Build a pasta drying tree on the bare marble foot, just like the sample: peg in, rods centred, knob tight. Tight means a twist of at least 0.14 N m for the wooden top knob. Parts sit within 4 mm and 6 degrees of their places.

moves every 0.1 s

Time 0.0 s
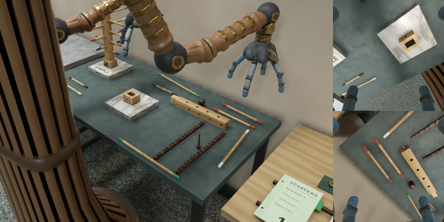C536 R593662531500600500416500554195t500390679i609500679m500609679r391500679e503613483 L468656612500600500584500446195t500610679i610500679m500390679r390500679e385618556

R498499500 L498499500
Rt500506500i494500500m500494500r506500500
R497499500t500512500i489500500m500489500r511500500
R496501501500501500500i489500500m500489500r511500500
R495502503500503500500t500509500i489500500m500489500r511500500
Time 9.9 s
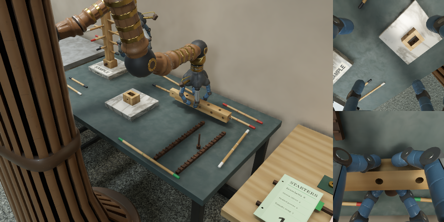C536 R537713573499600501496499600043t500469677i527493675m493532676r468510675e477620489 L463657609508600504572497431153t500590679i584500679m500416679r416500679e377621550

R498479500501504502500 L486503492503514494500t500492500i488500500m500512500r511500500
R497479500501507502500t499525486m518468480 L487503492504515494500t500491500i488500500m500512500r512500500
R496481499502509503500 L486504492504515493500t500491500i488500500m500512500r512500500
R495483499503511505500t499525486i472527481 L485504491504515493500t500491500i488500500m500512500r512500500
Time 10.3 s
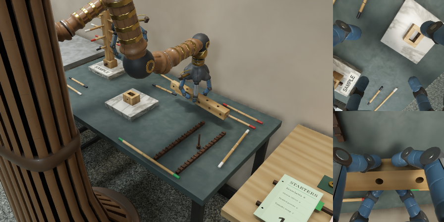C536 R535705573495600504508496600043t500469677i527493675m494532676r468510675e476621488 L458659606519598506554495416129t500579679i570500679m500430679r430500679e367623543

R495485499503513506500t499525486m519468480 L485504491504514494500t500491500i488500500m500512500r512500500
R495485500503514506500t499525486 L486503491504514494500t500491500i488500500m500512500r512500500
R494485501503514506500t498525486m520468480 L486504491503515493500t500490500i488500500m500512500r512500500
R494485501502514507500t498525486 L485505491503515493500t500488500i488500500m500512500r512500500
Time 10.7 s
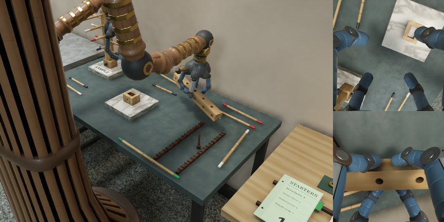C536 R533699573487599511530493595043t500469677i527493675m494532676r468510675e475621486 L452661602530595506533495406103t500567679i556500679m500444679r444500679e356624534

R494485501502514507500t498525486m521468479 L484504491504515493500t500488500i487500500m500513500r513500500
R494486501502514507500t498525486i472527480 L484504490504515494500t500488500i487500500m500513500r513500500
R494486500502514507500t498525486m522468479 L485504490504515494500t500487500i489500500m500507500r511500500
R494486500502514508500t498525486 L485504491504515493500t500487500i494500500m500506500r506500500
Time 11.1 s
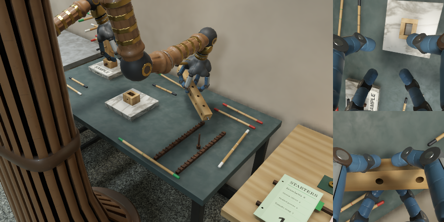C536 R530693574480596518550495586043t500469677i527493675m494532676r468511675e474621485 L446663598540592503510499400075t500552679i542500679m500457679r458500679e347623525

R494487500501513508500t498525486m523468479 L484504492503515493500t500487500i497500500m500504500r504500500
R493487500501513508500t498525486r531469480 L484504492503514494500t500497499i494500498m500507498r506500498
R492488500501513509500t498525486 L485504492504514494500t500489495i481500492m500520492r519500492
R492488500501513509500t498525485m524468478 L485504492504515493500t500496500i500500499m500501500r499500500
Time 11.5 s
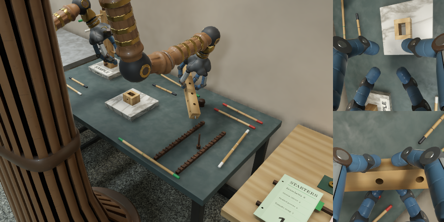C536 R527688575471593525567501574043t500469677i528493675m494532676r468511675e473622483 L440664595549587498487505401051t500540677i531500675m500469675r469500675e339622519

R491488500500513509500t498526485 L485504492503515493500t500491498i492500497m500509497r508500497
R490489500500513509500t498526485 L486504492503515493500t500504502i511500504m500490504r490500504
R490489500500513510500t498526485m525468478 L487505492504515494500t500502501i507500503
R491489500499513510500t498525485 L487505491504515494500
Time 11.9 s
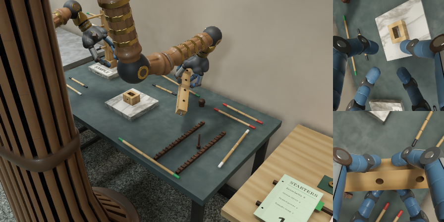C536 R523684575464588532580511559043t500469677i528492675m495532676r469511675e472622482 L435666591556582491466513407057t500540678i538500678m500463678r463500678e334620515

R491489500499512510500t498525486 L486504491503515494500m500496501r496500501
R490489501499512510500t498525485 L486504492503515493500
R490490501499512511500t497526485 L486505492503515493500
R490491501498512511500t497526485 L486505492504515494500
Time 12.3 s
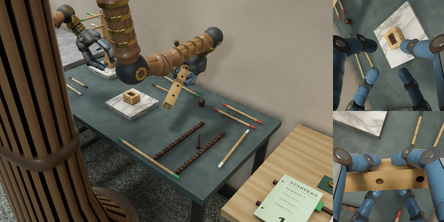C536 R519679576457582538587526542043t500469676i528492675m495532676r469511675e471622481 L429668588561577481447522418059t500540679i540500679m500461679r460500679e330619513

R490491500498511511500t497526485 L486505493504515494500
R489491500498511511500t497525485 L486504492503515494500
R489491500498511511500t497525485 L487503491503515494500
R489491500498511512500t497526485 L487503491504515494500
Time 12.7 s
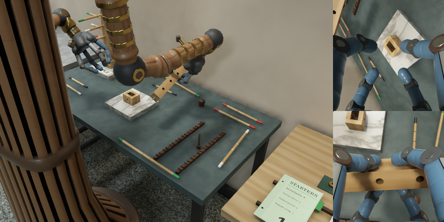C536 R514676577451576543587541526043t500469676i528492675m495532676r469511675e469623479 L423670584563572471432532434060t500540679i540500679m500461679r460500679e328619513

R489492500498511512500t497526485 L486504492504515494500
R489493501497510512500t497526485 L486504491503515494500
R487494501497510512500t497526485 L487504492503515493500
R487494500497510513500t497526485 L487504492503515494500
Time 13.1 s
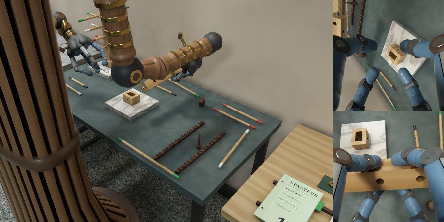C536 R508673578445568548581558510043t500469676i528492675m496532676r469512675e467623477 L417672580562568461423543453060t500540679i540500679m500461679r460500679e327619514

R487494500497509513500t497525485m524467478 L487504492503515495500
R487494501496509513500t497525485r531468480 L487503493503514495500
R487494501496509513500t497525485 L489503494503512495500
R487494500496508513500t497525485 L491503495503509496500
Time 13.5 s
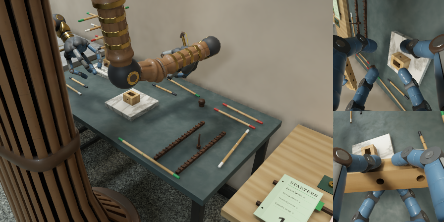C536 R503671579440560553569573496043t500469676i528492675m496532676r469512675e465623475 L412673577559565452419551470060t500540679i540500679m500461679r460500679e327619517

R486494500496508513500t497525485 L492502495502508497500
R485495501496508513500t497525485 L493501496501506498500
R486495501496508514500t497525485 L496500497501504499500
R486495501496507514500t497525485 L498500498501502499500
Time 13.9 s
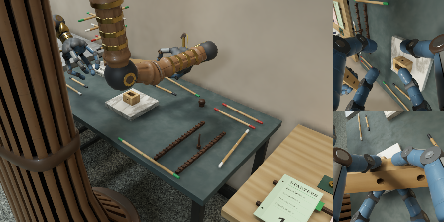C536 R496669580435551557551584483043t500470676i528492675m497532676r470512675e463624473 L410674576557564449419554478060t500540679i540500679m500461679r460500679e326619518

R485496501495507514500t497525485
R483497501495507514500t497525485 L499500499
R483497501495506514500t497525485
R484496501495506514500t497525485
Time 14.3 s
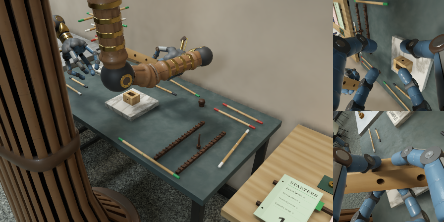C536 R489667581431541560530591472043t500470676i529492675m497532676r470513675e460624471 L410674576557564449419554478060t500540679i540500679m500461679r460500679e326619518

R484496501495506514500t497525485
R483497500495506514500t497525485
R483498500495505515500t497525485 L500500499500501500500
R483498500495504515500t497525485
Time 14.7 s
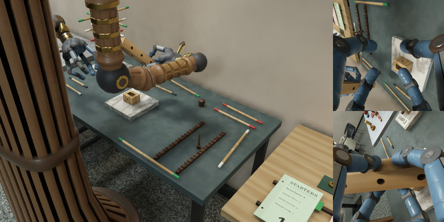C536 R482666582428531563507593463043t500470676i529492675m498532676r470513675e457624469 L410674576557564448419554479060t500540679i540500679m500461679r460500679e327619518

R483499501494504514500t497525485
R482500501494504515500t497525485 L499499499
R482500502495504515500t497525485
R482499502494503514500t497525485m522466477
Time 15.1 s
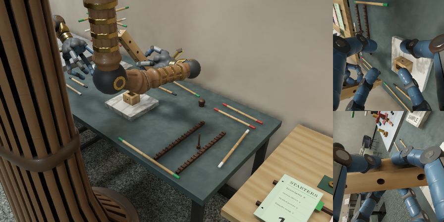C536 R474666584427520565485588455043t500470676i529491675m498532676r471513675e455624467 L410674576556564448419554479060t500540679i540500679m500461679r460500679e327619518

R481500501494502514500t497525485r529467481
R480500500494502515500t497525485
R480501500494502515500t497525485
R480500501494502515500t497525485
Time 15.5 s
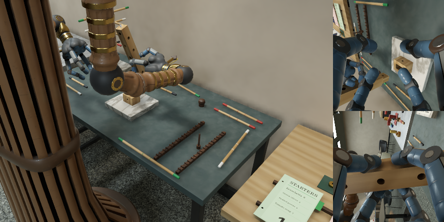C536 R465666584425510565464578448043t500470676i529491675m498532676r471513674e453624466 L410674576556564448419554479060t500540679i540500679m500461679r460500679e327619518

R482500502495502514500t497525485
R484500501495501512500t497525485
R487501501496501510500t497525485
R490501500497501508500t497525485i470529479
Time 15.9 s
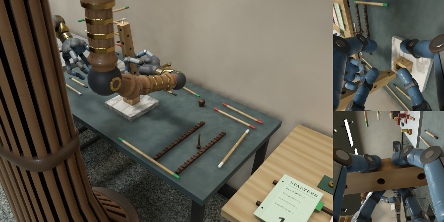C536 R459667586425501567451566444043t500470676i529491675m498532676r471513674e451624465 L410674576556564448419554479060t500540679i540500679m500461679r460500679e327619518

R493500499498500505500t497525485
R496499499499500503500t497525485
R498498499t497526485
Rt497526485
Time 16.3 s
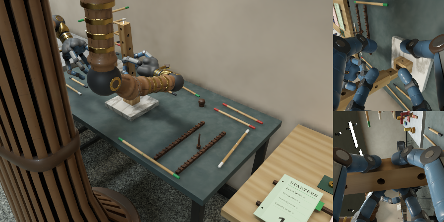C536 R457667586425499567448563443043t500470676i529491675m498532676r471513674e451624465 L410674576557564448419554479060t500540679i540500679m500461679r460500679e327619518

Rt497525485
Rt497525485
Rt497525485
Rt497526485
Rt497526485 L500499498
R501499498t497525485
Rt497525485 L500499498
Rt497525485
Rt497526484
Rt497526484
Rt497525484
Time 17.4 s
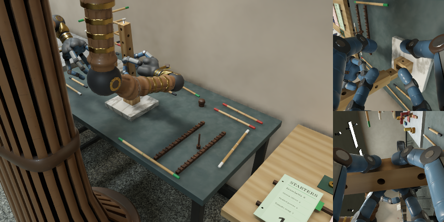C536 R457667586425499567448563443043t500470676i529491675m498532676r471513674e451624465 L410674576556564448419554479060t500540679i540500679m500461679r460500679e327619518

R500500500500500501500t497525485
R500502500499500501500t497525485
R500503500499500501500t497525485
R500504500499500501500t497525485
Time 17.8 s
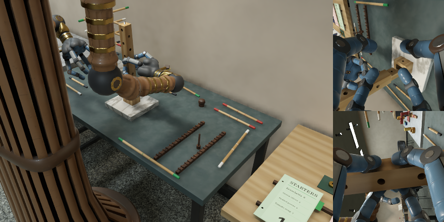C536 R458668586425499567447562442043t500470676i529491675m499532676r471514674e451624465 L410674576557564448419554479060t500540679i540500679m500461679r460500679e327619518

R500506501498501502500t497525485m521466476
R500506501498501502500t497525485
R500505500498500501500t497525485
R500504499t497525485
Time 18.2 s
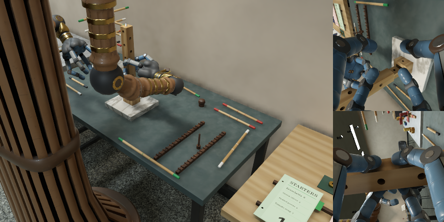C536 R458671587426499567445559440043t500470676i529491675m499532676r471514674e452624467 L410674576557564448419554479060t500540679i540500679m500461679r460500679e327619518

R500503499499500500500t497525485
Rt497525485
Rt497525485
Rt497525485
Rt497525485
Rt497525485
Rt497525485i469529479m520465476
R499499498t497525485
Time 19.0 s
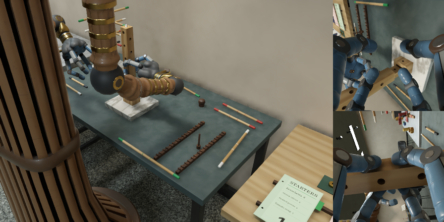C536 R458672587426500567445558440043t500470676i529491675m499532676r471514674e453624467 L410674576556564448419554479060t500540679i540500679m500461679r460500679e327619518

R499500498t497525485r528466481
Rt497525485
R500500499500501500500t497525485
R500500499t497525485
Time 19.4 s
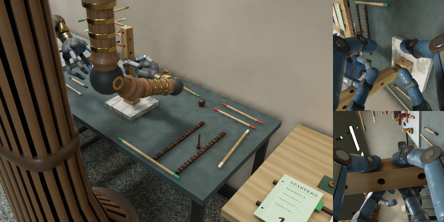C536 R457672587426500568445558440043t500470676i529491675m499532676r471514674e452624467 L410674576557564448419554479060t500540679i540500679m500461679r460500679e327619518

R500501499t497525485
R500501499t497525485
R500502498t497525485
R500503498t497525485r527466482
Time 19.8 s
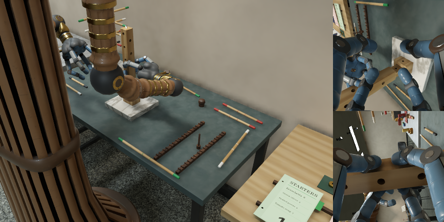C536 R458673586426500568445558440043t500470676i529491675m499532676r471514674e453624467 L410674576557564448419554479060t500540679i540500679m500461679r460500679e327619518

R501503498t497525485
R501503498t497525485
R500503499t497525485
R500503499t497525485
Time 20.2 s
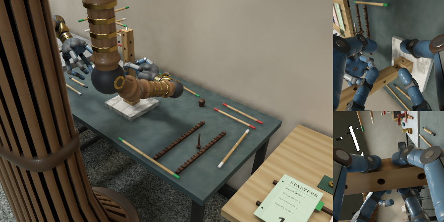C536 R458675586426500568445558440043t500470676i529491675m499532676r471514674e453624467 L410674576557564448419554479060t500540679i540500679m500461679r460500679e327619518

R501503499t497525485
R501503499t497525485
R500503499t497525485
R499503499t497525485
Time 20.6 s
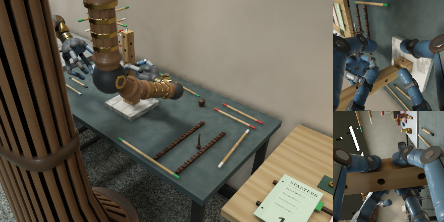C536 R458677586426499568445558440043t500470676i529491675m499532676r471514674e454624468 L410674576557564448419554479060t500540679i540500679m500461679r460500679e327619518

R499503499t497525485
R500503499t497525485
R500503499t497525485
R500503499t497525485
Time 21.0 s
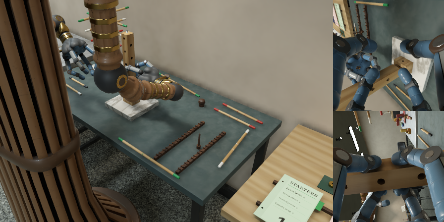C536 R458679586426500568445558440043t500470676i529491675m499532676r471514674e455624469 L410674576557564448419554479060t500540679i540500679m500461679r460500679e327619518

R500503499t497525485m520465476
R500503499t497525485
R500503499t497525485
R500503499t497525485
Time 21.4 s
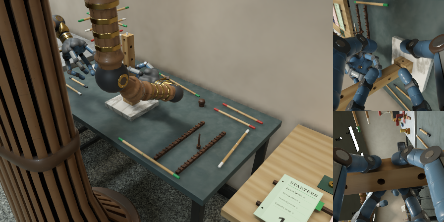C536 R458681586426500568445558440043t500470676i529491675m499532676r471514674e456624470 L410674576557564448419554479060t500540679i540500679m500461679r460500679e327619518

R500503499t497525485
R500503499t497525485
R500503499t497525485
R500504498t497525485
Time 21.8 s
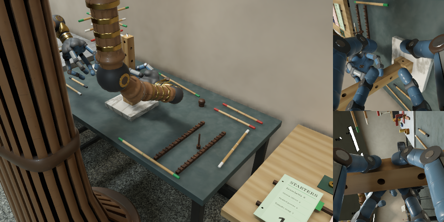C536 R458683586426500568445558440043t500470676i529491675m499532676r471514674e457624471 L410674576557564448419554479060t500540679i540500679m500461679r460500679e327619518

R500503498t497525485
Rt497525485m519465476
Rt497525485
R500500498t497525485
Rt497525485
Rt497525485
Rt497525485
R500499499t497525485
Rt497525485
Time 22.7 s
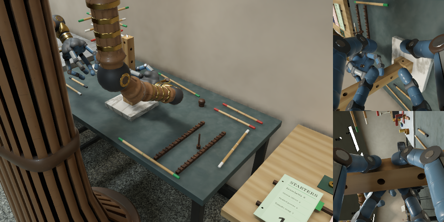C536 R458683586426499568445558440043t500470676i529491675m498532676r471514674e457624471 L410674576557564448419554479060t500540679i540500679m500461679r460500679e327619518

Rt498525485
Rt498525485
Rt498525485
Rt498525485
Rt498525485
R500499499t498525485
Rt498518490i475519486m510471483r521476489
Rt500505498i493504498m504492497r506493498
Rt500499500i501500500m500501500r499500500
Rt500499500i502500500m500502500r499500500
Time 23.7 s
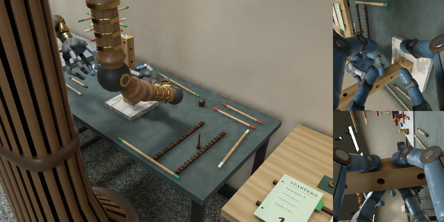C536 R458684586426500568445558440045t500468677i529491675m499533676r470514675e457624471 L410674576557564448419554479060t500540679i540500679m500461679r460500679e327619518

Rt500499500i502500500m500502500r499499500
Rt500498500i503500500m500502500r498498500
Rt500493500i509503501m500507500r492496501
Rt500483501i519505502m501515501r481495502
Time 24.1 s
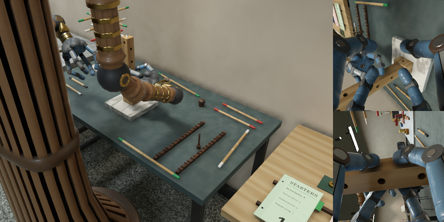C536 R458683586426500568445558440052t500465677i533491676m498536676r467514675e457624471 L410674576557564448419554479060t500540679i540500679m500461679r460500679e327619518

Rt500481502i520508503m501516502r475488504
Rt500487502r483488503
Rt500495501i506504501r493492502
hold
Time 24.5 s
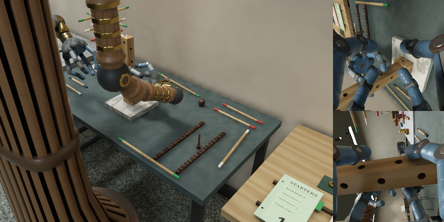C536 R458683586426500568445558440084t500447679i552499678m499551678r446501679e457624471 L410674576556564448419554479060t500540679i540500679m500461679r460500679e327619518

Rr502499500
Rr501499500
Ri501501500
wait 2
Rt500499501i501500501m501502501r499500500
Rt500490503i513500503m501511503r484500504
Rt500476505i540500504m500529505r454500502
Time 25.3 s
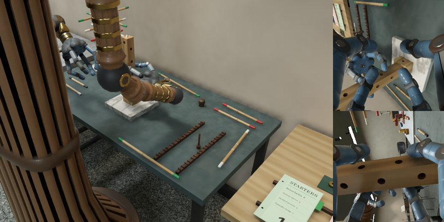C536 R458683586426500568445558440096t500442681i559500681m500557680r439500681e457624471 L410674576557564448419554479060t500540679i540500679m500461679r460500679e327619518

Rt500459503i573500491m500546502r432500493
Rt500453497i572500482m500547497r426500477
Rt500468495i549500480r449500477
Rt500483496i520500488r475500486
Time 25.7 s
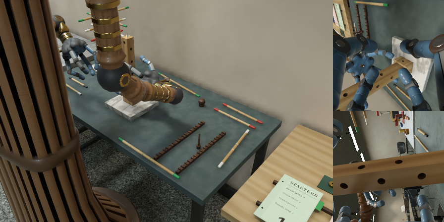C536 R458683586426500568445558440193t500394680i634500667m500607680r361500663e457624471 L410674576557564448419554479060t500540679i540500679m500461679r460500679e327619518

Rt500494498i514500489r488500491
Ri510500492
Rt500499500m500501500
R500500499t500508500m500497500
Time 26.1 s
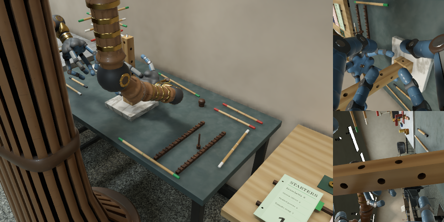C536 R458683586426500568445558440195t500390679i645500658m500610679r354500658e457624471 L410674576557564448419554479060t500540679i540500679m500461679r460500679e327619518

Rt500514500m500491500
R501501498m500488500
R502500496t500509500m500489500
R504498494t500505500m500489500
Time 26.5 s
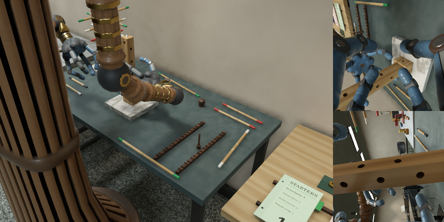C536 R459684585426500568445558440172t500405679i646500658m500596679r354500657e457624471 L410674576557564448419554479060t500540679i540500679m500461679r460500679e327619518

R506496493t500505500m500489500
R508496492t500505500m500489500
R509496491t500506500m500489500
R510496490t500507500m500489500
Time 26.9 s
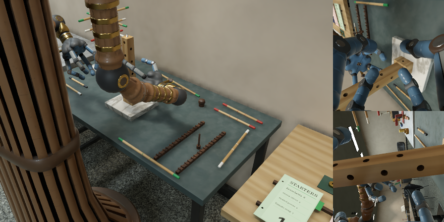C536 R462682582427500568445558440152t500412679i646500658m500583679r354500657e457624470 L410674576557564448419554479060t500540679i540500679m500461679r460500679e327619518

R511495488500500499500t500508500m500488500
R512494487499500498500t500508500m500488500
R513495486499499497500t500508500m500488500
R515496486500499496500t500508500m500488500
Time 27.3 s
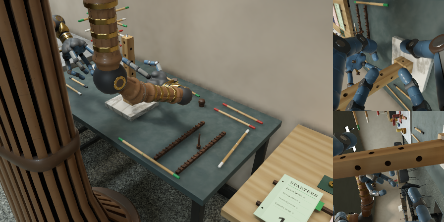C536 R468680576427504568447560440128t500421679i646500658m500569679r354500657e455624468 L410674576557564448419554479060t500540679i540500679m500461679r460500679e327619518

R516497485499500495500t500508500m500488500
R516496484499500494500t500508500m500488500
R516496483499499493500t500509500m500488500
R516496482499499493500t500511500m500488500
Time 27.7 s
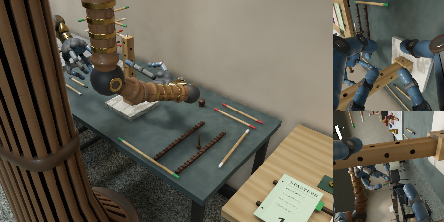C536 R475679569427512568453563438104t500432679i646500658m500555679r354500657e453624466 L410674576557564448419554479060t500540679i540500679m500461679r460500679e327619518

R516496482499499492500t500512500m500487500
R517496482498499492500t500512500m500487500
R517496483498498492500t500512500m500487500
R517497482498498492500t500512500m500487500
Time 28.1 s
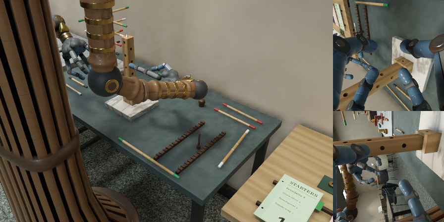C536 R483678562428523566462567436074t500447679i646500658m500541679r354500657e451624464 L410674576557564448419554479060t500540679i540500679m500461679r460500679e327619518

R517498482498498491500t500513500m500487500
R516499483499498491500t500513500m500487500
R516498483498498491500t500513500m500494500
R516498483498498491500t500513500m500494499
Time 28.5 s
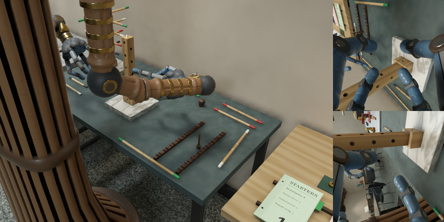C536 R490678554431535564473569433046t500463679i646500658m500528680r354500657e451624463 L410674576557564448419554479060t500540679i540500679m500461679r460500679e327619518

R516499483498498491500t500513499
R515500483498498491500t500503498i499500501m500491497r501500501
R514499483498498491500t500511494i494500505m500480490r506500505
R514498482497497491500t500501500i501500500m500499500r500499500
